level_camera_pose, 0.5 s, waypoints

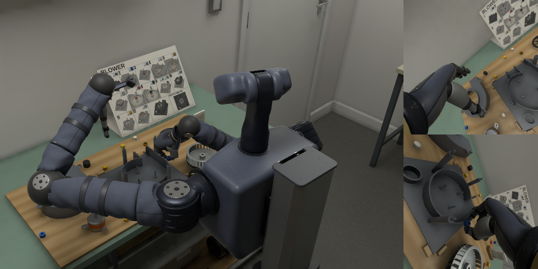R -103 952 1233, 13 94 31, -94 1 34, 5, tips 15 32 124, 16 60 126, 6 44 67, -10 41 60, -21 41 54. L -318 755 1132, 0 100 0, 62 0 -79, 96, tips 15 12 123, 21 -106 124, 4 -106 125, -13 -107 122, -28 -104 102. Base. Camera 1050, 1 57 82, 100 -2 0
R474738558513594531406501534005t500500500i500500500m500500500r500500500l500500500 L421689533500600500562500421096t500500500i500500500m500500500r500500500l500500500 B500500500

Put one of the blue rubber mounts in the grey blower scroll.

R462746553516594530411500546000t501509498i501493498m500501497r500502497l500501498
